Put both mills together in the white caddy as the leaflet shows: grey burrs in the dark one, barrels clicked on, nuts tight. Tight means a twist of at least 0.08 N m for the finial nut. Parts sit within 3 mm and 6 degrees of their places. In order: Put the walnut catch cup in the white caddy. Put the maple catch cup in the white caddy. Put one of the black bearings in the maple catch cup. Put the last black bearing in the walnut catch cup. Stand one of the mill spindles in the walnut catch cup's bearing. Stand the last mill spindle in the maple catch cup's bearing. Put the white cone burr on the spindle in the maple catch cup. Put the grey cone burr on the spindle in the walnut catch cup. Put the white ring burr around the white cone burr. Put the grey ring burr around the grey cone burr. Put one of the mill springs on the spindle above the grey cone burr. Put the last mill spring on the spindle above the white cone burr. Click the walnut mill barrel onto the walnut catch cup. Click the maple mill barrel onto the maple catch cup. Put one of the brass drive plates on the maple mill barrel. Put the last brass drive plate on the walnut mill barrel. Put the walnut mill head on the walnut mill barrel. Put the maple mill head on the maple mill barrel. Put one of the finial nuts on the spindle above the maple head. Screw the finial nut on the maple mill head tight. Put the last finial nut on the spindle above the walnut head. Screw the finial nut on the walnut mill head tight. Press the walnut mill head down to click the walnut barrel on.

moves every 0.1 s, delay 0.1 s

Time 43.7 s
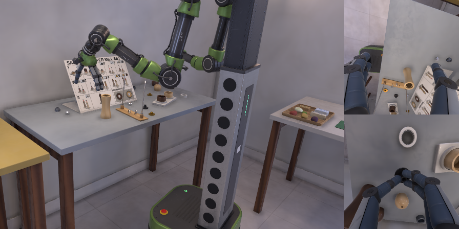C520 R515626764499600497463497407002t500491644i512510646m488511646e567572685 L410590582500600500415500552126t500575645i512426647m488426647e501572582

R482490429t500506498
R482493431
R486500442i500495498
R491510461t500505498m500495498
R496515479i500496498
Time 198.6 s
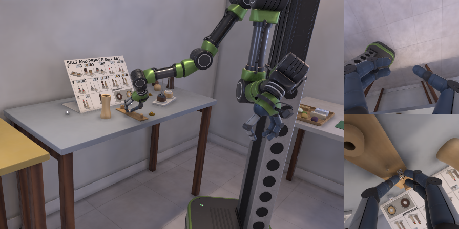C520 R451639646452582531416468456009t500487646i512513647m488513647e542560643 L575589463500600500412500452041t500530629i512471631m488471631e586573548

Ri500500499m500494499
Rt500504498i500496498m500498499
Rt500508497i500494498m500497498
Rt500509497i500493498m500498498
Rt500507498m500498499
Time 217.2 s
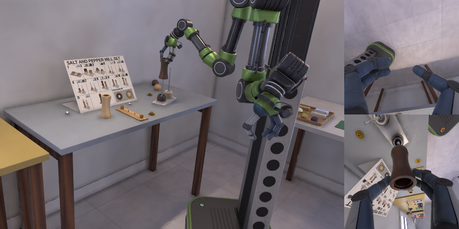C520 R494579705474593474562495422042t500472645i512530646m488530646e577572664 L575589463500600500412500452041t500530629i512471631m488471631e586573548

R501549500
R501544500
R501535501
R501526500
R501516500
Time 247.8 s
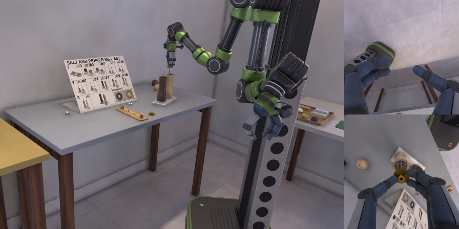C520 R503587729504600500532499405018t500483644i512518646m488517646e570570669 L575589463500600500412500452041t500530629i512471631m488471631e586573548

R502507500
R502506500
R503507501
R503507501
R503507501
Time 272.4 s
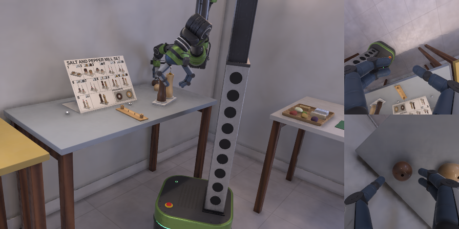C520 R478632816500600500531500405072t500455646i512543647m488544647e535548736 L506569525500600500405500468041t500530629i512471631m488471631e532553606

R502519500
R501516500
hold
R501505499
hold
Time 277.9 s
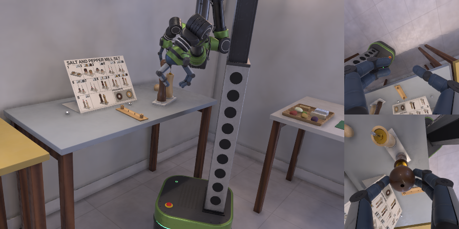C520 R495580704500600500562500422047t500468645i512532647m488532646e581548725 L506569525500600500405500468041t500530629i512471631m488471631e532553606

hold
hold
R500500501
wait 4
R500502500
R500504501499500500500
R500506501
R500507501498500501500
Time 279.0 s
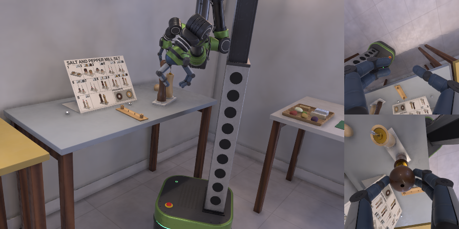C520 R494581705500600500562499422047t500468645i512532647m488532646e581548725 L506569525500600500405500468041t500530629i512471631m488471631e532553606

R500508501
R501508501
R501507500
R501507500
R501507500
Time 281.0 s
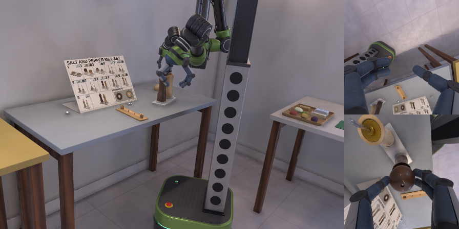C520 R494594705499600498562499422047t500468645i512532647m488532646e584547725 L506569525500600500405500468041t500530629i512471631m488471631e532553606

R501507500
R501507500t500514497i500486496
R501505500
hold
R500501501
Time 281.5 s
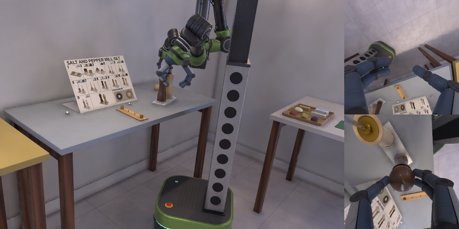C520 R494596705499600498562499422047t500468645i512531646m488532646e584547726 L506569525500600500405500468041t500530629i512471631m488471631e532553606

hold
hold
R501500500
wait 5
Rt500509499i500492499m500492499
Rt500502500i500499500m500499500
R500500501t500499500i500501500m500501500
Rt500498500i500502500m500503500
Rt500497500i500503500m500503500
Rt500494500i500506500m500506500
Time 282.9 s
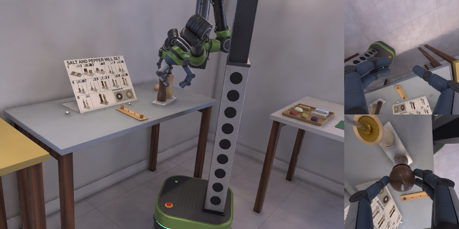C520 R494596705499600498562499422051t500466645i512533647m488534647e584547726 L506569525500600500405500468041t500530629i512471631m488471631e532553606

Rt500491500i500510500m500508500
Rt500493500i500507500m500506500
hold
hold
R501496500
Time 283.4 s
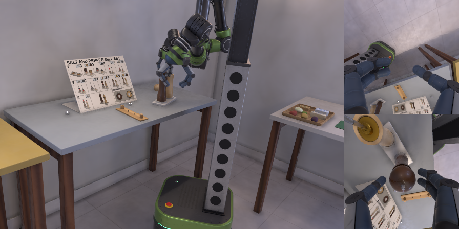C520 R494596705500600498562499422068t500457645i512542647m488542647e584547725 L506569525500600500405500468041t500530629i512471631m488471631e532553606

R501485500
R500473502500501500500
R498461507500502499500
R493459520500505499500
R486468540499510498500
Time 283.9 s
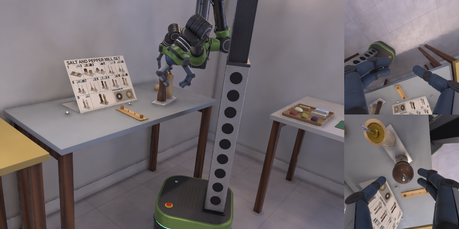C520 R494587706500600498561499421068t500457645i512542647m488542647e584547725 L506569525500600500405500468041t500530629i512471631m488471631e532553606

R482485558499514498500
R482503568499516498500
R486519571501515499500
R492532570502513500500
R496541568503512501500
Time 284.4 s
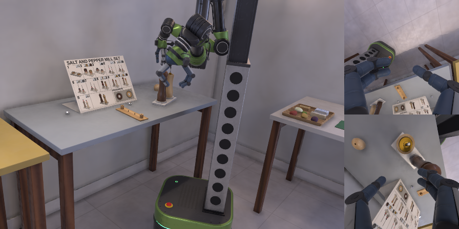C520 R487585730502600496545496411068t500457645i512542647m488542647e578549712 L506569525500600500405500468041t500530629i512471631m488471631e532553606

R499545566503511502500
R499547564503511502500
R499548563503511501500
R497549563503511501500
R496550563502511500500
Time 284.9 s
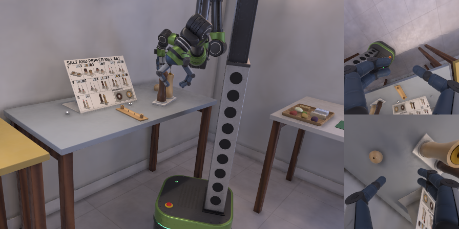C520 R486603757500600498530498405068t500457645i512542647m488542647e571551705 L506569525500600500405500468041t500530629i512471631m488471631e532553606

R496551562502511500500
R496551558501510500500
R498549548501509500500
R499542532
R500532517
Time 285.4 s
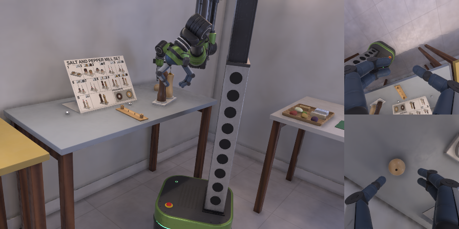C520 R485624780501600499516499401068t500457645i512542647m488542647e556553711 L506569525500600500405500468041t500530629i512471631m488471631e532553606

R500519506
hold
hold
hold
hold
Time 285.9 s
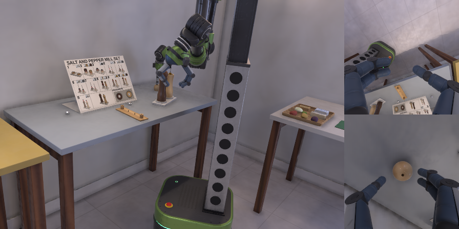C520 R485630783500600500515500401068t500457645i512542647m488542647e552553713 L506569525500600500405500468041t500530629i512471631m488471631e532553606

R501507499t500498500i500502500m500502500
R501514499500501500500
R501521498
R500523499
R501521499
R501517499500500501500
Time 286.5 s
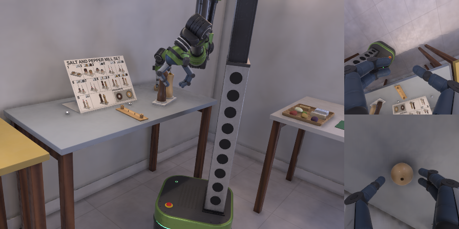C520 R485636782501600500514500401071t500455645i512544647m488543647e551553714 L506569525500600500405500468041t500530629i512471631m488471631e532553606

R501510499
R501505500
hold
hold
hold
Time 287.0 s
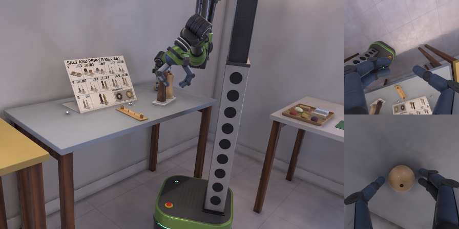C520 R485641782500600500514500401071t500455645i512544647m488543647e550553715 L506569525500600500405500468041t500530629i512471631m488471631e532553606

Rt500504500i500496500m500496500
Rt500505500i500495500m500495500
Rt500505500m500495500
Rt500505500i500495500m500495500
Rt500505500i500495500m500495500
Rt500505500i500495500m500495500
Rt500505500i500495500m500495500
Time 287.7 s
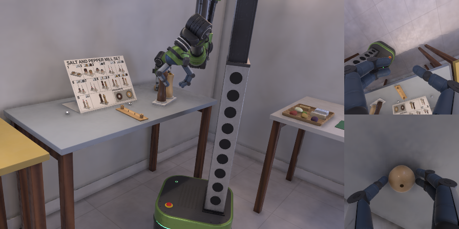C520 R485641782500600500514500401057t500463645i512537647m488536647e550553715 L506569525500600500405500468041t500530629i512471631m488471631e532553606

Rt500505500i500495500m500495500
Rt500505500i500495500m500495500
Rt500501500i500499500m500499500
Rt500506499i500495499m500495499
Rt500512497i500491498m500491498
R500499500t500516496i500488498m500488498
R500497500i500488498
R500492500t500516496i500487497m500487497
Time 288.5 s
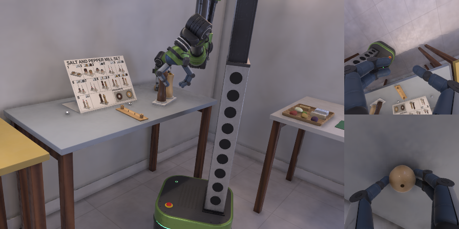C520 R485641782500600500514500401048t500467645i512533647m488532646e550553715 L506569525500600500405500468041t500530629i512471631m488471631e532553606

R501483500
R502472497
R505457489
R508446478
R512439467
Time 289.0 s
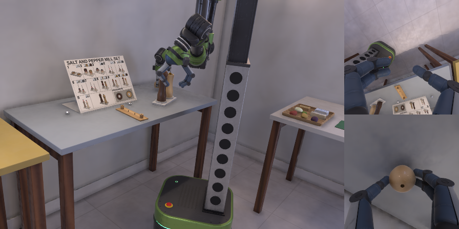C520 R485633781500600500514500401048t500468645i512532646m488532646e553553713 L506569525500600500405500468041t500530629i512471631m488471631e532553606

R516438458
R518438452
R520439449
R521441447
R523443446
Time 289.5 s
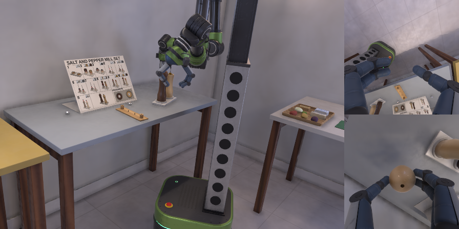C520 R490607765499600501514501401048t500468645i512532646m488532646e568551704 L506569525500600500405500468041t500530629i512471631m488471631e532553606

R525445444
R526446442
R527450442
R525457446
R520476459
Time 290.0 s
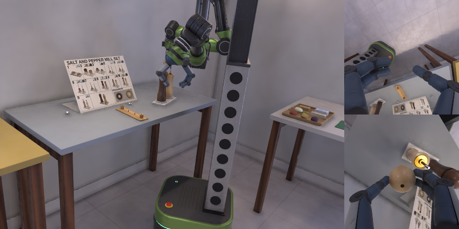C520 R500584741499600501514501401048t500468645i512532646m488532646e585547706 L506569525500600500405500468041t500530629i512471631m488471631e532553606

R513496474
R507506487
hold
hold
hold
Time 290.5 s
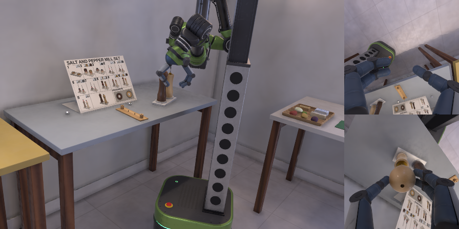C520 R505580730500600500514500401048t500468645i512532646m488532646e591545713 L506569525500600500405500468041t500530629i512471631m488471631e532553606

hold
R500500500
R500502501
R500505501
R500507501
R500507501
R499507501
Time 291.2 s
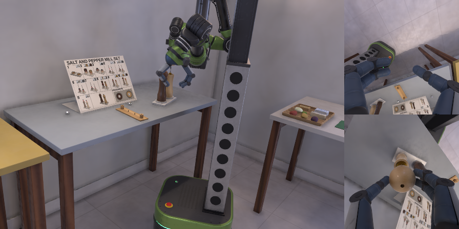C520 R505582730500600500514500401048t500468645i512532646m488532646e591545712 L506569525500600500405500468041t500530629i512471631m488471631e532553606

R500507501
R500507501
R500507501
R500507501
R500507501
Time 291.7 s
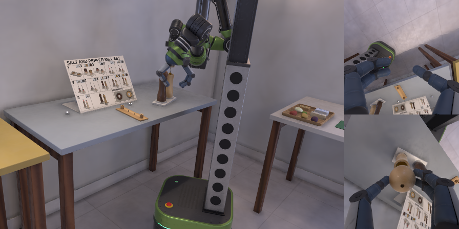C520 R505585730500600500514500401048t500468645i512532646m488532646e592545712 L506569525500600500405500468041t500530629i512471631m488471631e532553606

R501507501
R501507500
R501507500
R500507500
R500507500
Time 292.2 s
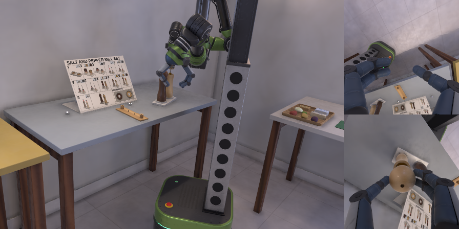C520 R505588730500600500514500401048t500468645i512532646m488532646e592544712 L506569525500600500405500468041t500530629i512471631m488471631e532553606

R500508500
R500508500
R500507501
R501507501
R501507500
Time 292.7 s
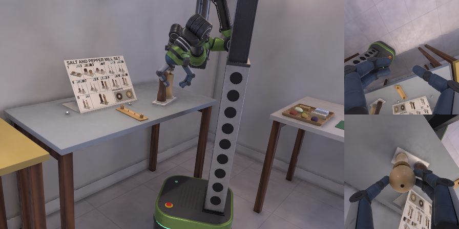C520 R504591730500600500514500401048t500468645i512532646m488532646e592544712 L506569525500600500405500468041t500530629i512471631m488471631e532553606

R501507500
R501507500
R501507501
R501507500
R500507500
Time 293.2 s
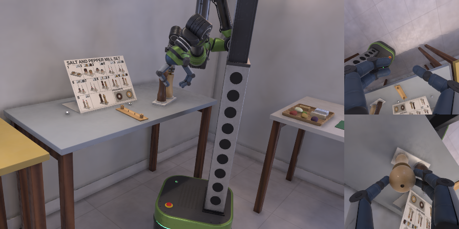C520 R505594730500600500514500401048t500468645i512532646m488532646e593544712 L506569525500600500405500468041t500530629i512471631m488471631e532553606

R500507500
R500507500
hold
R501503500
hold
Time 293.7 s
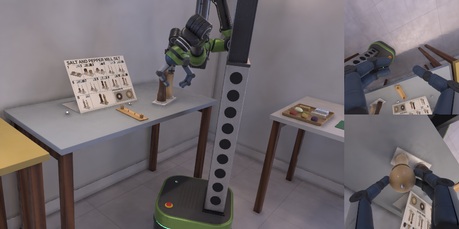C520 R504597730500600500514500401048t500468645i512532646m488532646e593544712 L506569525500600500405500468041t500530629i512471631m488471631e532553606

hold
Rt500508499i500493499m500493499
Rt500501500i500499500m500499500
Rt500499500i500501500m500501500
Rt500498500i500503500m500503500
Rt500497500i500504500m500504500
Rt500493500i500507500m500507500
Rt500492500i500507500m500508500
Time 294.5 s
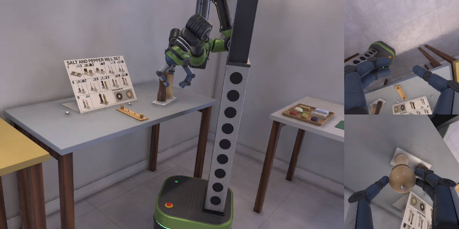C520 R505597730500600500514500401054t500464645i512536646m488535646e593544712 L506569525500600500405500468041t500530629i512471631m488471631e532553606

Rm500506500
hold
R500500501
R500495501
R500483501
R496470501
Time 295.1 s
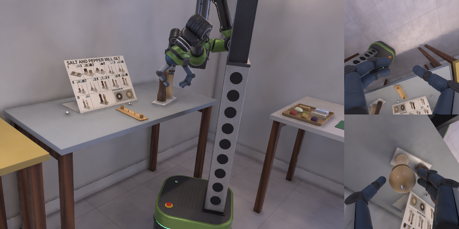C520 R505597730500600500514500401068t500457645i512541646m488542646e593544712 L506569525500600500405500468041t500530629i512471631m488471631e532553606

R488460500499500500500
R473461499498500499500
R451470498496500499500
R432481497494500499500
R420488497494501498500
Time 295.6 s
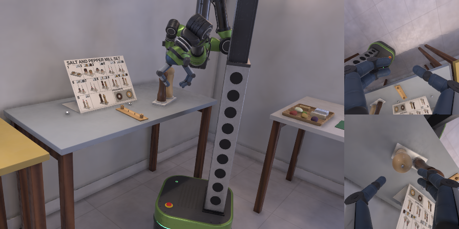C520 R497583730500600498514498401068t500457645i512542646m488542646e583548712 L507569525500600500405500468041t500530629i512471631m488471631e532553606

R417492496494501498500
R418495492494502499500
R424504485495504500500
R434518474496506501500
R451534464499509501500
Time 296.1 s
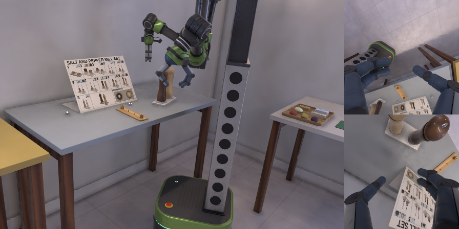C520 R464581727502599489512489401068t500457645i512542646m488542646e546552713 L506569525500600500405500468041t500530629i512471631m488471631e532553606

R471549456502511501500
R486558450504512501500
R495563448505512501500
R497564447505512501500
R496564447505511501500
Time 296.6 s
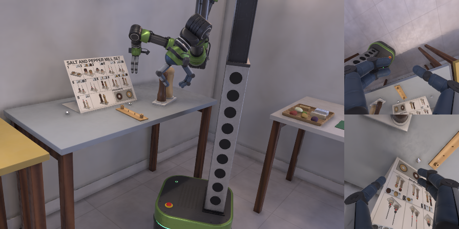C520 R449600710501600492497492400068t500457645i512542646m488542646e534551710 L506569525500600500405500468041t500530629i512471631m488471631e532553606

R495563448505511500500
R494563452505510500500
R496557461504508500500
R499548475502505500500
R501533487
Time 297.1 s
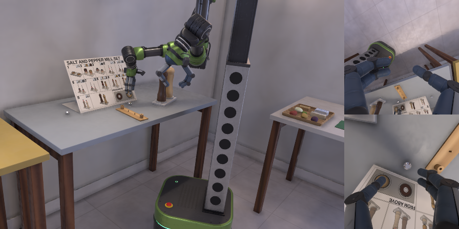C520 R446626689500600500482500402068t500457645i512542646m488542646e521546701 L506569525500600500405500468041t500530629i512471631m488471631e532553606

R502518496
hold
R502502501
hold
hold
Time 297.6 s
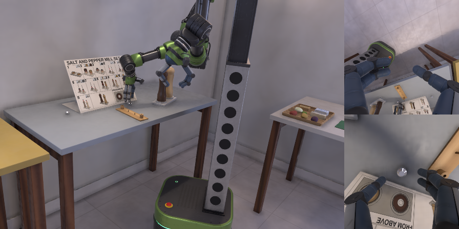C520 R446635686500600500480500402068t500457645i512542646m488542646e516544698 L506569525500600500405500468041t500530629i512471631m488471631e532553606

Rt500504500i500497500m500497500
Rt500512500i500488500m500488500
Rt500512500
Rt500512500i500488500m500488500
Rt500502500i500498500m500498500
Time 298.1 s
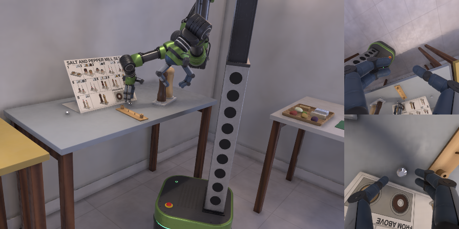C520 R446635686500600500480500402051t500466645i512534647m488534647e516544698 L506569525500600501405500468041t500530629i512471631m488471631e532553606

Rt500506499i500496499m500496499
Rt500499500i500499500m500499500
Rt500504500i500497500m500497500
Rt500501501i500499501m500499501
Rt500502500i500499500m500499500
R501500501t500506499i500495499m500495499
R501507501t500500501i500498500m500498500
R501515501t500499500i500499500
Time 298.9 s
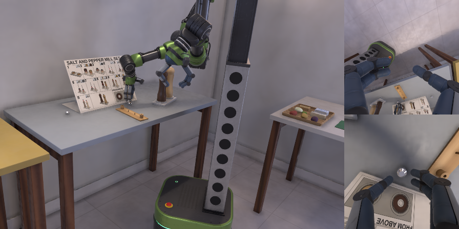C520 R446635686500600500480500402034t500475645i512526646m488526646e516544698 L506569525500600500405500468041t500530629i512471631m488471631e532553606

R501520501
R501519501
R501513501
hold
hold
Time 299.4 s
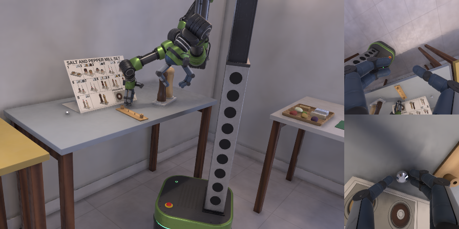C520 R446642686500600500480500402036t500473645i512525646m488526647e511541696 L506569525500600500405500468041t500530629i512471631m488471631e532553606

hold
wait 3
R502499501
hold
hold
hold
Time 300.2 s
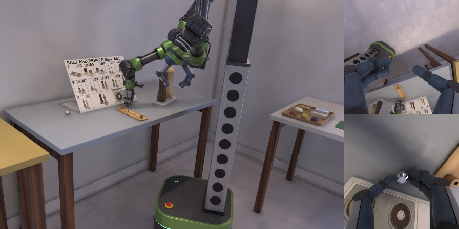C520 R446642686500600500480500402036t500473645i512526646m488526647e511541696 L506569525500600501405500468041t500530629i512471631m488471631e532553606

hold
Rt500504500i500496500m500495500
hold
Rt500504500i500496500m500495500
Rt500504500i500496500m500495500
Rt500504500i500496500m500495500
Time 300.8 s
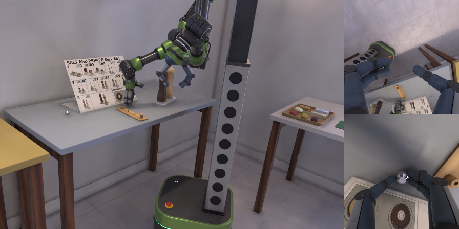C520 R447642686500600500480500402028t500477645i512522646m488521647e511541696 L506569525500600500405500468041t500530629i512471631m488471631e532553606

Rt500504500i500496500m500495500
Rt500504500i500496500m500495500
Rt500504500i500496500m500495500
Rt500499500i500496500m500499500
Rt500500501i500501500m500499499
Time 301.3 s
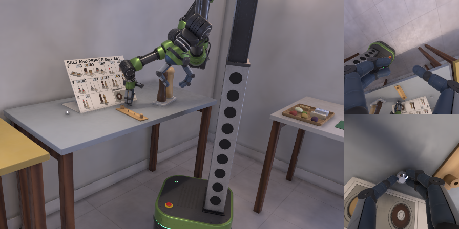C520 R446642686500600500480500402018t500481645i512517647m488516647e511541696 L506569525500600500405500468041t500530629i512471631m488471631e532553606

Rt500504498i500498499m500496498
Rt500509497i500496498m500494498
Rt500511496i500493498m500492498
Rt500509497i500493498
R501498501
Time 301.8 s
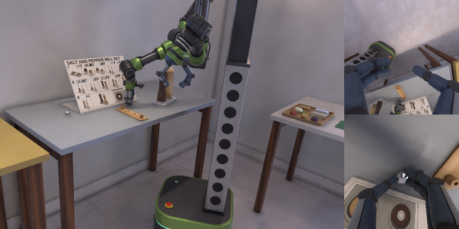C520 R447642686500600500480500402016t500483645i512516646m488515647e511541696 L506569525500600500405500468041t500530629i512471631m488471631e532553606

R501496501m500492497
R501490501
R501480501
R501467506499498500500
R502453516496495499500
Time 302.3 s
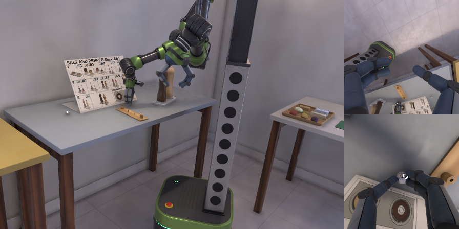C520 R446638686500600500480500402016t500483645i512516646m488515647e513542697 L506569525500600501405500468041t500530629i512471631m488471631e532553606

R502443529493490498500
R503438541490485496500
R505438549488482496500
R506439553488479496500
R511440553489477496500
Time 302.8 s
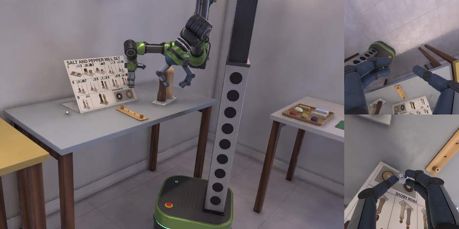C520 R447615699505599488497488401016t500483645i512516646m488515647e527549706 L506569525500600501405500468041t500530629i512471631m488471631e532553606

R517441552490475497500
R526442550492472499500
R535445547495470501500
R544450542498469504500
R552457535500469505500
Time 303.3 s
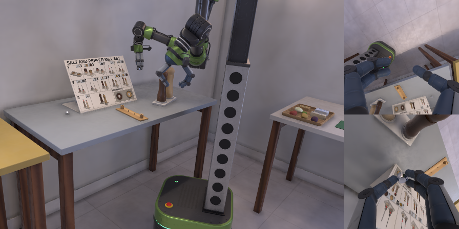C520 R457592719513597479533476409016t500483645i512516646m488515647e538551713 L506569525500600501405500468041t500530629i512471631m488471631e532553606

R558466528502470506500
R561476521504472507500
R562486515505475508500
R561493510506478508500
R560499506507481508500
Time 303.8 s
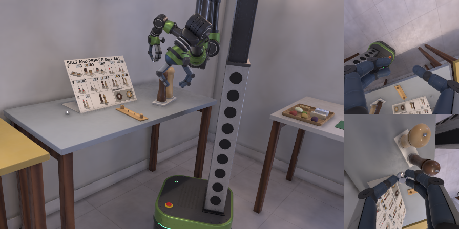C520 R480580729510599488568484429016t500483645i512516646m488515647e563552711 L506569525500600500405500468041t500530629i512471631m488471631e532553606

R557504504507483508500
R552506502507485507500
R544506500506488506500
R532504499504492504500
R518502500502495503500
